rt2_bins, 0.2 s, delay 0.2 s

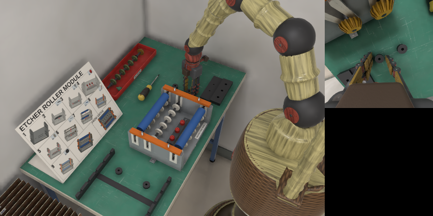R 529 -262 7, 0 1 -100, 93 -37 0, 44. Base. Camera 95 818 1232, 31 -57 -76, -88 -48 0

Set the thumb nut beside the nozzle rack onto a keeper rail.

0 128 128 128 128 128 128 220 128 128 128
